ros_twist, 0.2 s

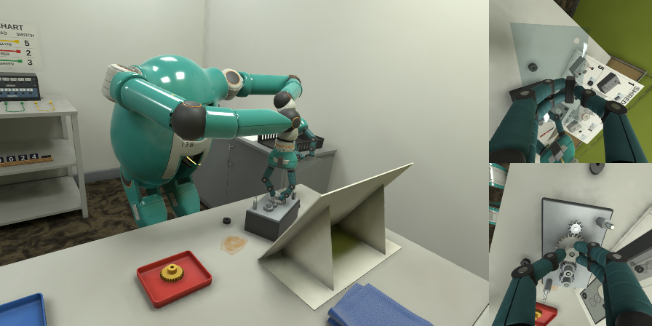R 502 30 104, 2 -3 -100, 93 37 1, 12, tips 0 -15 145, 12 13 146, -12 15 147. L 487 230 187, 69 -17 -71, 72 25 64, 8, tips 0 12 145, 12 -13 146, -12 -13 146. Base. Camera 936 -712 519, -58 74 -35, 76 64 9

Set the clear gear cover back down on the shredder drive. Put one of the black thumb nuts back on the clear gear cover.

right_twist: {linear: {x: 0.000, y: 0.000, z: 0.021}, angular: {x: 0.00, y: 0.00, z: 0.00}}
right_gripper: {position: 0.014}
right_thumb: {thumb_x: 0.000, thumb_y: -0.045, thumb_z: 0.015}
right_index: {index_x: 0.000, index_y: 0.031, index_z: 0.008}
right_middle: {middle_x: 0.000, middle_y: 0.043, middle_z: 0.013}
left_twist: {linear: {x: 0.000, y: 0.000, z: 0.000}, angular: {x: 0.00, y: 0.00, z: 0.00}}
left_gripper: {position: 0.000}
left_thumb: {thumb_x: 0.000, thumb_y: 0.000, thumb_z: 0.000}
left_index: {index_x: 0.000, index_y: 0.000, index_z: 0.000}
left_middle: {middle_x: 0.000, middle_y: 0.000, middle_z: 0.000}
cmd_vel: {linear: {x: 0.000, y: 0.000}, angular: {z: 0.00}}
